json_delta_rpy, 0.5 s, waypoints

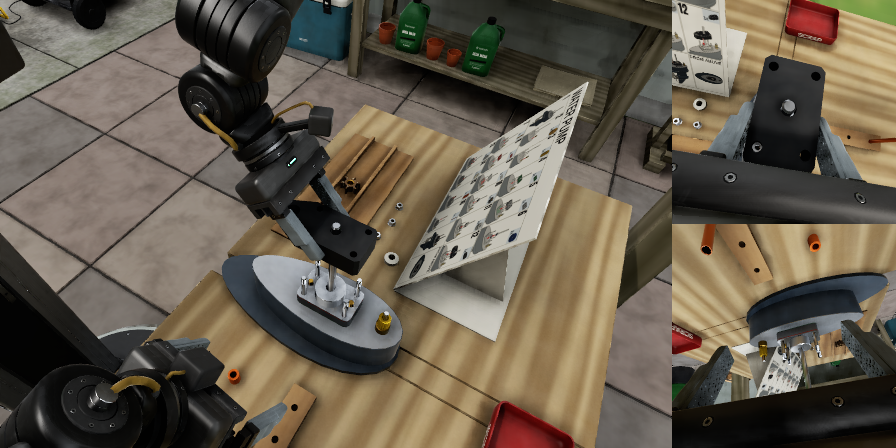R 466 -8 992, 17 56 -81, -96 29 0, 110. L 500 187 1043, 64 -12 -76, -18 -98 0, 58. Base. Camera 602 -128 1468, -18 61 -77, 94 34 5

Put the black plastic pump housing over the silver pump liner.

{"right": {"position": {"x": 0.2, "y": 0.4, "z": -0.1}}, "left": {"position": {"x": -0.3, "y": 0.0, "z": -77.4}, "rotation": {"roll": -0.1, "pitch": -0.1, "yaw": -0.2}, "grip": 0.43}}
